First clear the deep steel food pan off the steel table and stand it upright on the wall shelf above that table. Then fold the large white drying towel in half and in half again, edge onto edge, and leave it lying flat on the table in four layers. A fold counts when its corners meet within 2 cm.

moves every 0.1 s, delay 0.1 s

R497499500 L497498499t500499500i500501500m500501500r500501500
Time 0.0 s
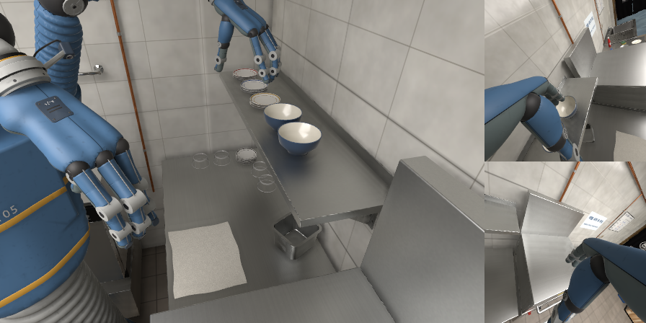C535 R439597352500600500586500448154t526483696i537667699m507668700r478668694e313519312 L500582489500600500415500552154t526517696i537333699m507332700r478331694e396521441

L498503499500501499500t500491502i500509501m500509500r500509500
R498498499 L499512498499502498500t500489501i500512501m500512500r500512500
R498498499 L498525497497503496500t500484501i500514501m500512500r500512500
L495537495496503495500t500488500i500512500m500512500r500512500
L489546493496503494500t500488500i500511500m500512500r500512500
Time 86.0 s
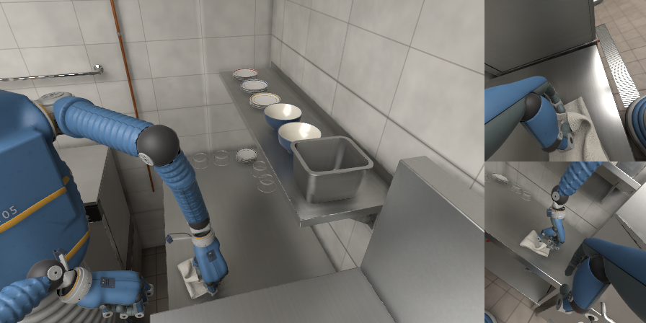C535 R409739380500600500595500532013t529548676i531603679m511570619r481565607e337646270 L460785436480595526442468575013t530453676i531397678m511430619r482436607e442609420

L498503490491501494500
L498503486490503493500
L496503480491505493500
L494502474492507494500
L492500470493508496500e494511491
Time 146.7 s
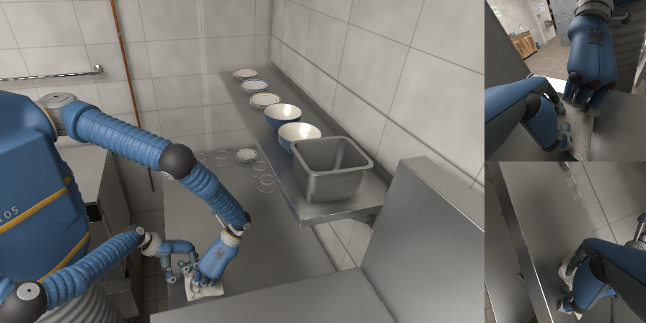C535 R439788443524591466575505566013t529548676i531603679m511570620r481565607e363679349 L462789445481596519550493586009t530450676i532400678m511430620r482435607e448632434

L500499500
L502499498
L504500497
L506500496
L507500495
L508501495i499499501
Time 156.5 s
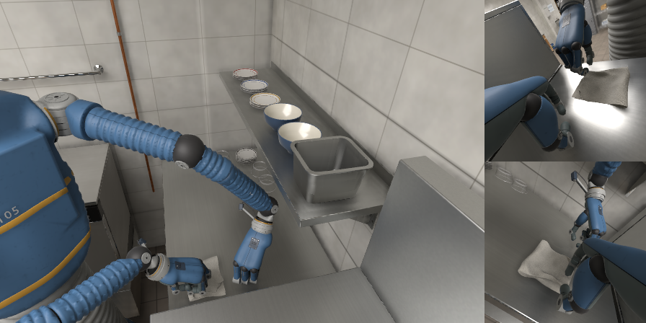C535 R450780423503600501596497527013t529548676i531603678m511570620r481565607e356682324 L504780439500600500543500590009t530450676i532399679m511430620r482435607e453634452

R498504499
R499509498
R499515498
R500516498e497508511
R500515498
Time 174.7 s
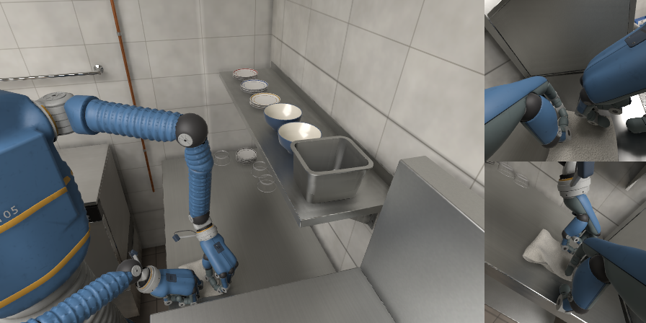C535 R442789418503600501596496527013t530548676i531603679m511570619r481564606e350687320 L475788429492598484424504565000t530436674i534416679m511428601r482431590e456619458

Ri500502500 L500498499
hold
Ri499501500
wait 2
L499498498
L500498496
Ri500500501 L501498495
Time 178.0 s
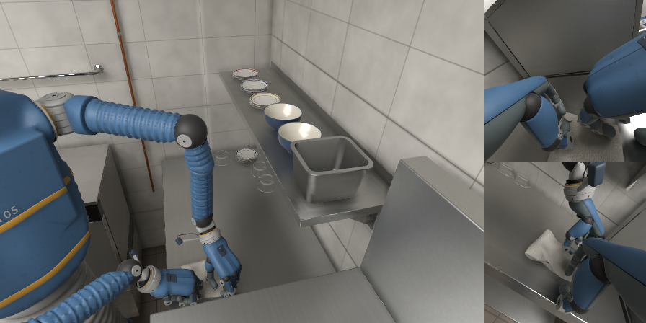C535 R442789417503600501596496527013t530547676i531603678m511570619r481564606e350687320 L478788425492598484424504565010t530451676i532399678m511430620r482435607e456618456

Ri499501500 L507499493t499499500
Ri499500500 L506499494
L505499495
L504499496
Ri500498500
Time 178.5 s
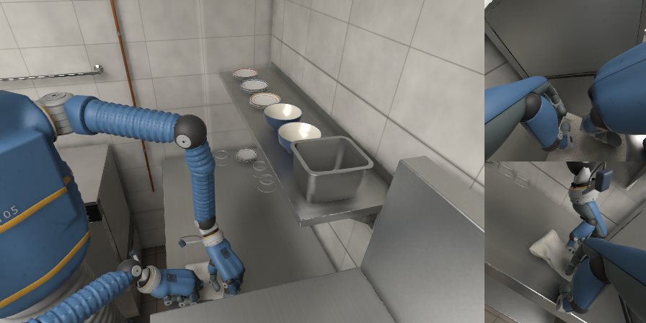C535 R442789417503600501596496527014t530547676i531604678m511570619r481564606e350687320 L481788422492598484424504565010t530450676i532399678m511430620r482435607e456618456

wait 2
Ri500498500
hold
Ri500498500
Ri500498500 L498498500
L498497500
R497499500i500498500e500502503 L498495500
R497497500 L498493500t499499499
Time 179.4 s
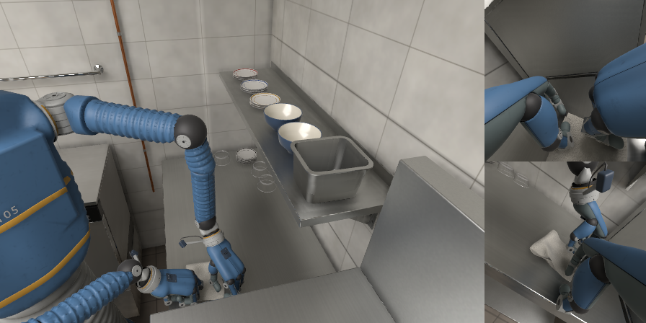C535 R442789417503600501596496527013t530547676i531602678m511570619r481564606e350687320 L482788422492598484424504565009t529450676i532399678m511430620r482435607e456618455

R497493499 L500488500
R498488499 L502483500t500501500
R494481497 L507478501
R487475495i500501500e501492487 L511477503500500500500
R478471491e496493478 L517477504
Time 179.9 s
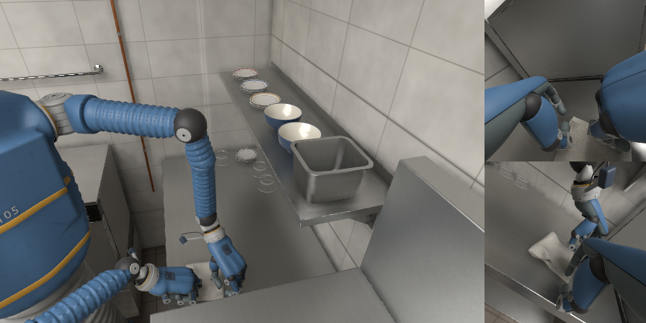C535 R440783417504600501596496526012t530548676i531602678m511570619r481564606e349686316 L484781423493598484424505565010t529450676i532399678m511430620r482435607e456611457

R472471488e493493476 L517481504
R478480490 L512487502
L505493501
hold
hold
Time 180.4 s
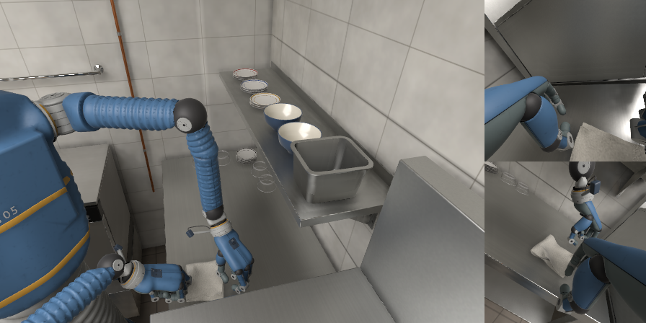C535 R432776413504600502596496527013t530548676i532602679m511570619r481564606e346684308 L489776424492598484424505565010t529450676i532399678m511430620r482435607e456607460

R499498500
L497498499
L492499497
L485502494
L479506492
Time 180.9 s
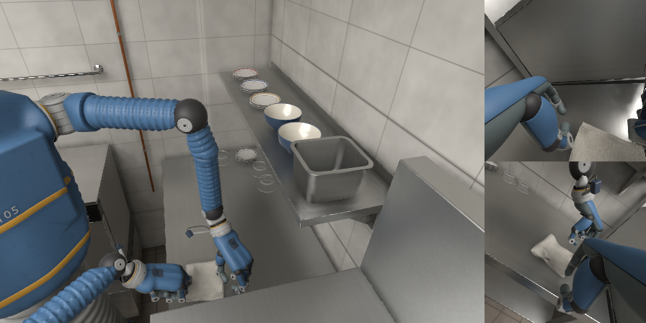C535 R432776413503600501596497527013t530548676i532602679m511570619r481564606e347684308 L488777423493598484424505565010t529450676i532399678m511430620r482435607e456607459

L476510492
L479514492
L484516492
L493514493
L501509494
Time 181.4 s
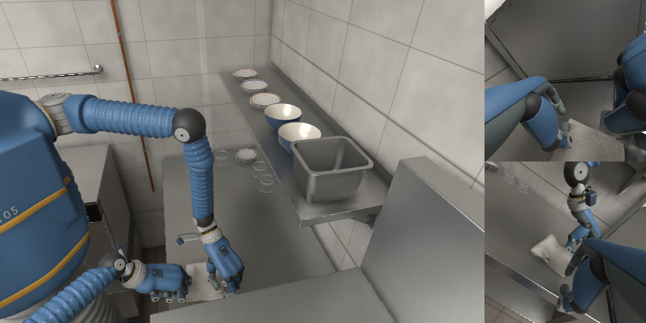C535 R432776413503600501596497527013t530548676i532602679m511570619r481564606e347684309 L480783420493598484424505564010t529450676i532399678m511430620r482435607e455614454

L505505494
L506503493
L506502493
L505502493
L504502494
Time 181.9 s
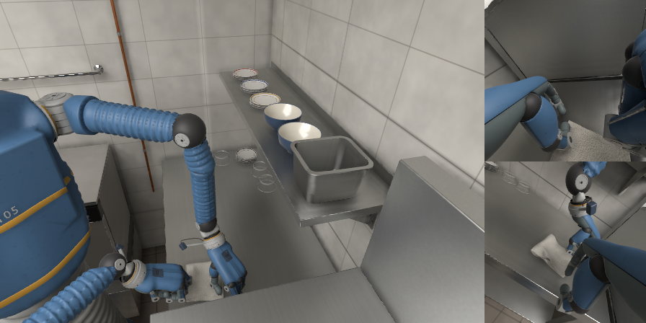C535 R432776413503600501596497527013t530548676i532602679m511570619r481564606e347684309 L483786417492598484424504565010t529450676i532399678m511430620r482435607e455617453

L504502495
L502502497
L502502497
L501502498
L500502498
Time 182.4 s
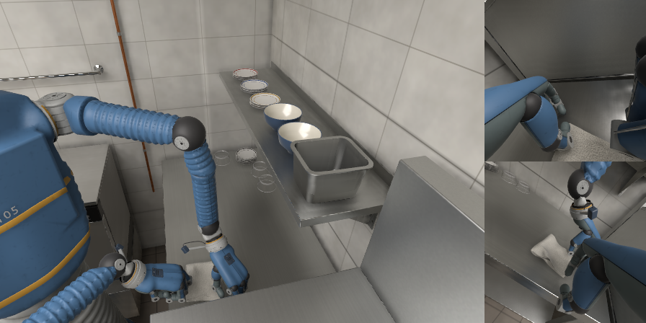C535 R432776413503600501596497527013t530548676i532602679m511570619r481564606e347684309 L485788415492598484424505565010t529450676i532399678m511430620r482435607e455619452

L499501499
Lt501500500
L498500500
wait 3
L498499499
L498498499
L498495500
L498493500t500500501
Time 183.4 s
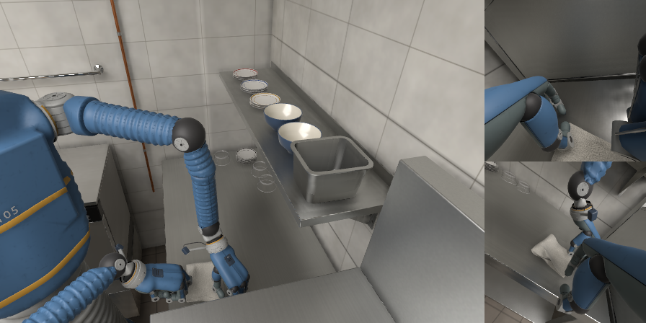C535 R432776413503600501596497527013t530548676i532602679m511570619r481564606e347684309 L485788415492598484424505565010t530450676i532399678m511430620r482435607e455619452

L499489500
L499485500
L504481502
L510479504
L517481508
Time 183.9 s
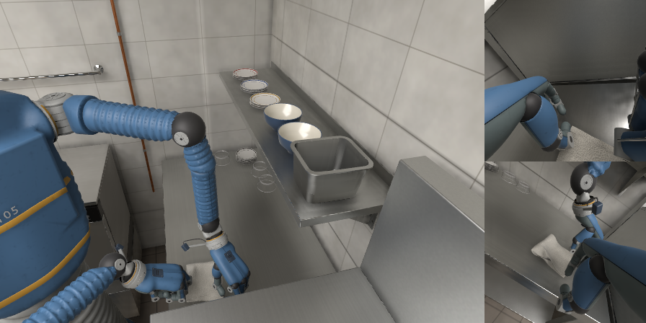C535 R432776413503600501596497527013t530548676i532602679m511570619r481564606e347684309 L487782416493598484424505564010t530450677i532399678m511430620r482435607e455613453

L520483509
L515489507
hold
hold
hold
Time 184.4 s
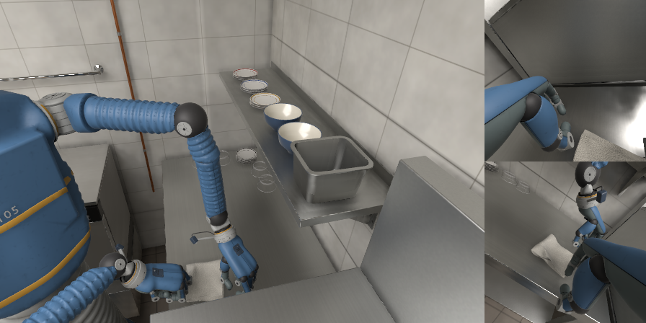C535 R432776413503600501596497527013t530548676i532602679m511570619r481564606e347684308 L493778419492598484424505565010t530450676i532399678m511430620r482435607e456609458

hold
L498498500
hold
L498498501
hold
hold
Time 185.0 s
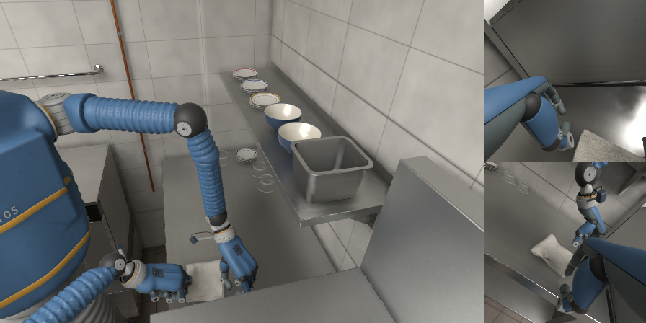C535 R432776413503600501596497527013t530548676i532602679m511570619r481564606e347684309 L493778419492598484424505565010t530450677i532399678m511430620r482435607e456609458

L498498499
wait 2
L492501504
L485503508
L474506512501500501500
L467506512
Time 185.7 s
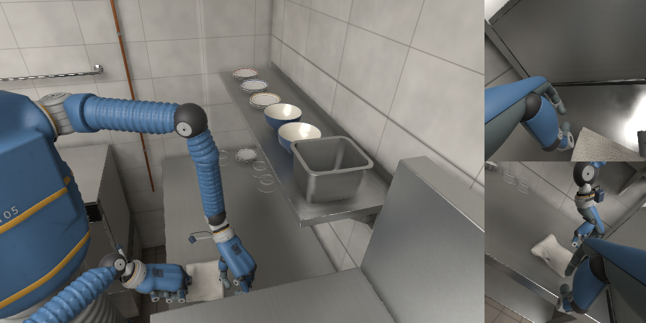C535 R432776413503600501596497527013t530548676i532602679m511570619r481564606e347684308 L490779421493598484424505565010t530450676i532399678m511430620r482435607e456610458

L464508511501500501500
L467509509501500501500e499511494
L475511505501501502500e499514493
L482512502501501502500e499514495
L491511500
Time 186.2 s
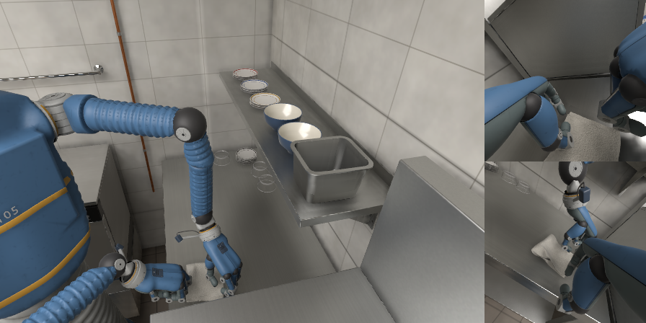C535 R432776413503600501596497527013t530548676i532602679m511570619r481564606e347684308 L476784425491599485424503565010t530450677i532399678m511430620r482435607e456614455

L496508499
L499506499
L499504499
L500503499
L500501499t500500499
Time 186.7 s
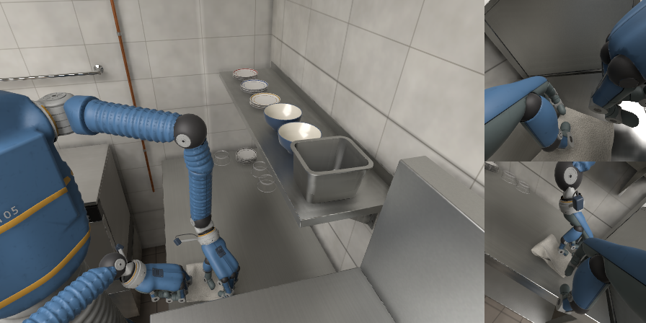C535 R432776413503600501596497527013t530548676i532602679m511570619r481564606e347684308 L475789425490598486424502565010t530450676i532399678m511430620r482435607e456618455

L499501499
L498501500
L498501500
Li499500501
Lt499500501
Li499499501
hold
Lt500497501i500502501
Lt501496499i501504499m500500498r500500498
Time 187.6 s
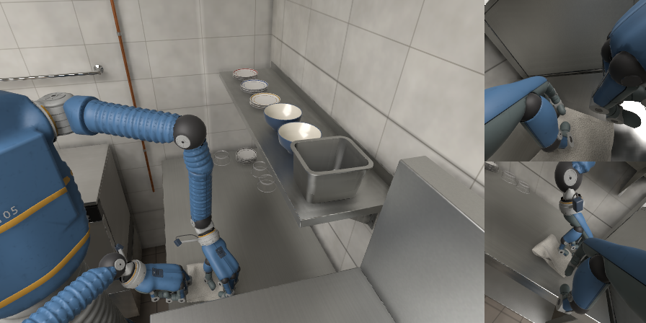C535 R432776413503600501596497527013t530548676i532602679m511570619r481564606e347684309 L476789425490598486424502565009t529450676i532400678m511430620r482435607e456618455

Lt501491497i502509496m500501495r500500495
Lt501489496i502511495m500501495
Lt501492497i501508497m500500495r500500495
Lt500497500i500503500m500500495r500500495
Li499499502m500500495
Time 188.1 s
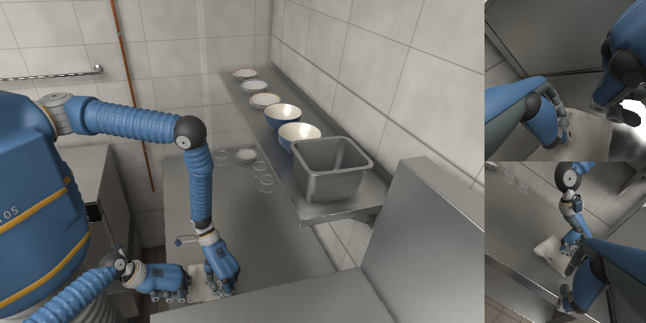C535 R432776413503600501596497527013t530548676i532602679m511570619r481564606e347684308 L476790425490598486424502565000t531438672i534411674m511431612r482435599e456619455

Lt499502502i499498502m500500495r500499496
Lt499502502i499499502m500500495r500499496
Lm500500495r500499496
Lt499502502i499499502m500498498r500498498
Lm500499502r500499501
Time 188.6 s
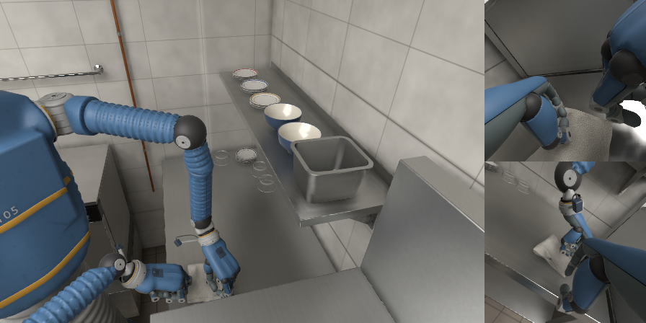C535 R432776413503600501596497527013t530548676i532602679m511570619r481564606e347684308 L476789425490598486424502565000t530439674i533411676m511430605r482434593e456619455

Lm500499505r500500504
Lm500500506r500501505
Lm500500505r500501505
Lm500500504r500501504
L498499500m500500504r500501504
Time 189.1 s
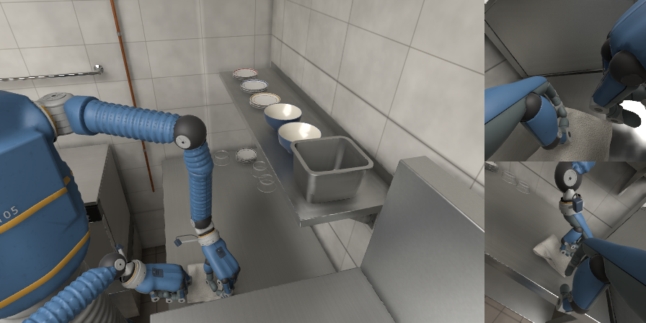C535 R432776413503600501596497527013t530548676i532602679m511570619r481564606e347684309 L476789425490598486424502565000t530440674i533410677m511430612r482434600e456618455

L498497500i500498501
L498495500m500500503r500500502
L498491500t500502501r500500502
L498487500m500500502
L501483500t500502501i499498501m500500503r500501503
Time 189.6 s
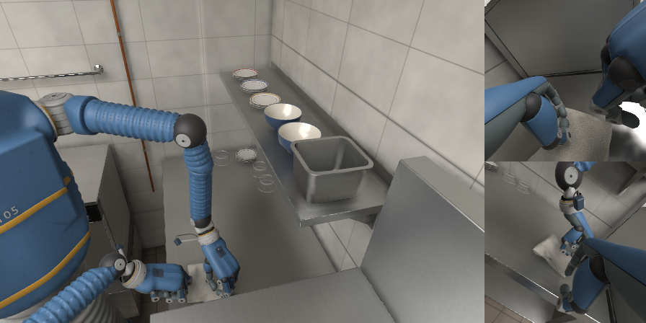C535 R432776413503600501596497527013t530548676i532602679m511570619r481564606e347684309 L476787425490599486424502565000t530441675i533408678m511430616r482435604e456616455

L506481503t500506501i499494501m500500503
L511482505
L509488504
hold
hold
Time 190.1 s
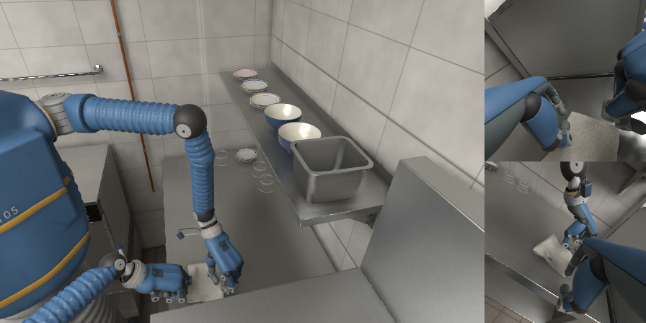C535 R432776413503600501596497527013t530548676i532602679m511570619r481564606e347684308 L479781426490598486424502565005t530447676i532403679m511430619r482436606e456610458

hold
L504496500500502498500
L510494501500505496500
L519491501499509494500
L524490501498511493500
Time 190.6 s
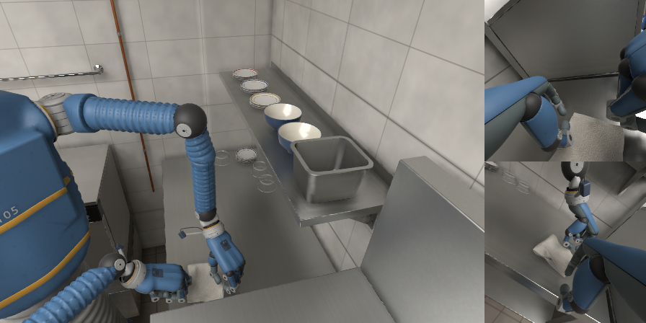C535 R432776413503600501596497527013t530548676i532602679m511570619r481564606e347684308 L483780427493599486428505569005t530447676i532402679m511430619r482436606e456610458

L531488502498514491500
L534487502498515489500
L536488502498516488500
L535490502497515488500
L533493503497515489500
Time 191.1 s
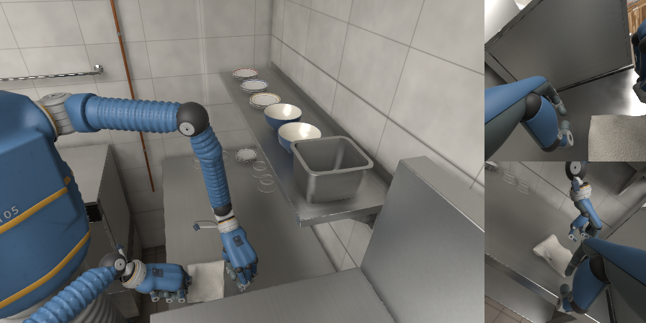C535 R432776413503600501596497527013t530548676i532602679m511570619r481564606e347684308 L500775427506598483449517585005t530447676i532402679m511430619r482436606e457612463

R500498499 L530494502497515489500
R508499498499500500500 L527497502498515488500
R518499496498501501500 L524499502498515488500
R531500494496501501500e521488520 L523501502498515488500
R542499493495502502500e526486528 L523502502497515488500
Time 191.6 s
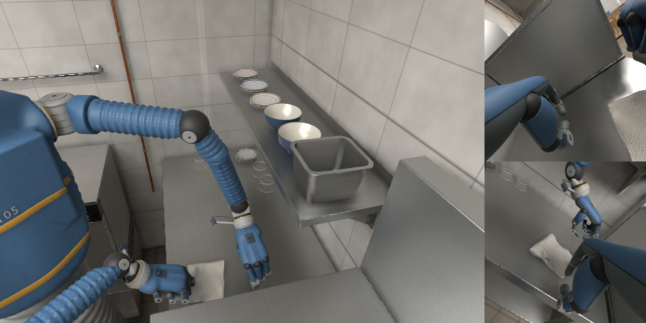C535 R439776412502600499597498526013t530548676i532602679m511570619r481564606e351681311 L514775428518596477477527594005t530447676i532402679m511430619r482436606e457621466

R552501492493502502500e530484537 L524502502497515488500
R558502492493502502500e531483544 L523503503498515488500
R558504493495501500500e527486547 L522503502498515488500
R555506494497501499500e521490549 L520503502498514489500
R547508496499501497500 L517502501498512490500
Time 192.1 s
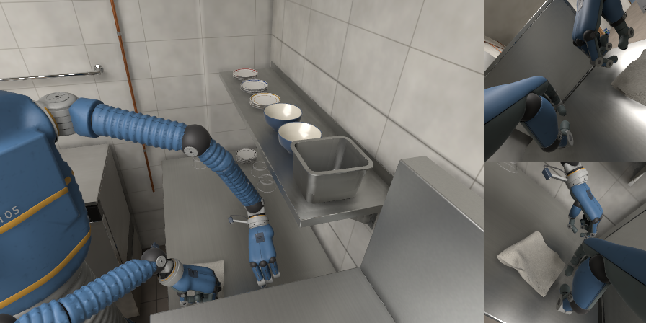C535 R465780408496599489597507524013t530548676i532602679m511570619r481564606e364674331 L526777429527591468507532595005t530447676i532402679m511430619r482436606e455637469

R538509498 L514500501498509491500
R527507499 L510500500499507493500
R519505500 L507499500499505494500
R510502500
hold
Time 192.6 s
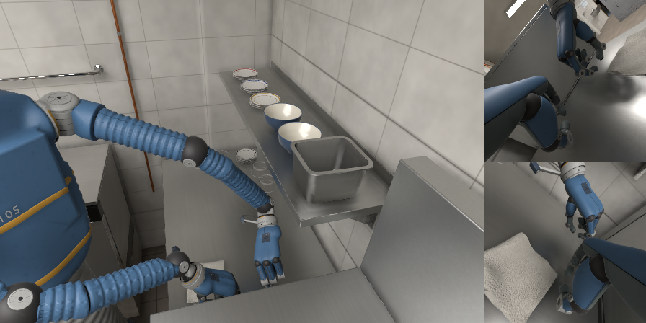C535 R479784408496599489597506524013t530548676i532602679m511570619r481564606e367672345 L532778429531587462522532592005t530447676i532402679m511430619r482436606e453648472

hold
hold
hold
R495503500
R493508500
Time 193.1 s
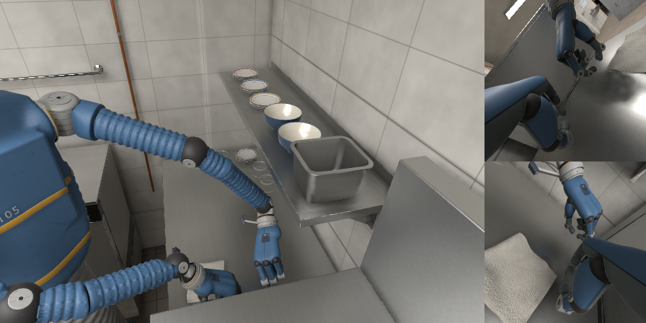C535 R479784408499599489597504523013t530548676i532602679m511570619r481564606e367673344 L532778429532587462522532592005t530447676i532402679m511430619r482436606e453648473

R493511500
R495509500
R496506500
R497503500
R497502500
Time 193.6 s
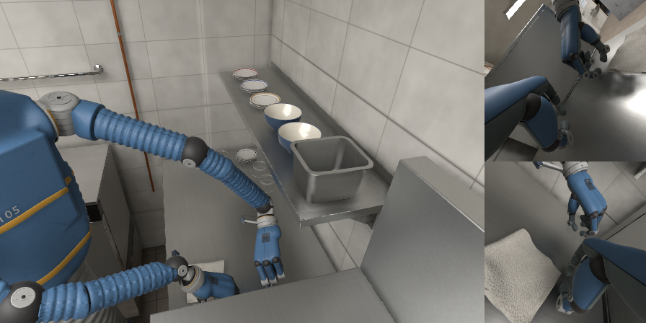C535 R478789408498599489597504523013t530548676i532602679m511570619r481564606e366675346 L532778429532587462522532592005t530447676i532402679m511430619r482436606e453648473

hold
R497499500
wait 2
R496499501
R494498503i500501501
R493498504
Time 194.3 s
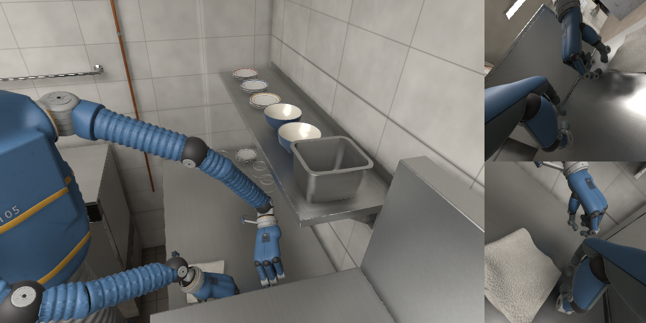C535 R478789409499599489597504523013t530548676i532602678m511570619r481564606e366675347 L532778429532587462522532592005t530447676i532402679m511430619r482436606e453648473

R493498504
R494499503i499501500
R495499503
R495499503
R495499503
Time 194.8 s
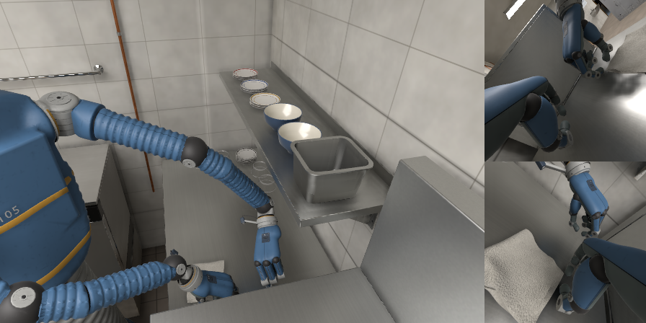C535 R476789411499599489597503523013t530548676i531603678m511570619r481564606e365675346 L532778429532587462522532592005t530447676i532402679m511430619r482436606e453648473

R495498502
hold
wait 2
R496499500
R496499502e498504514
R495499503i500500501
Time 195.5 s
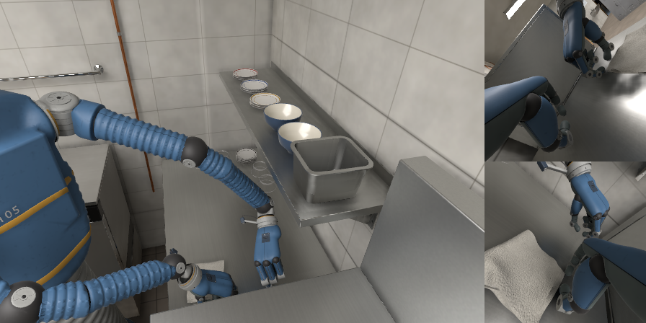C535 R475789412499599489597504523013t530548676i531603678m511570619r481564606e365676346 L532778429532587462522532592005t530447676i532402679m511430619r482436606e453648473

R494499503
hold
R496499500
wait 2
R497497499
R498495499
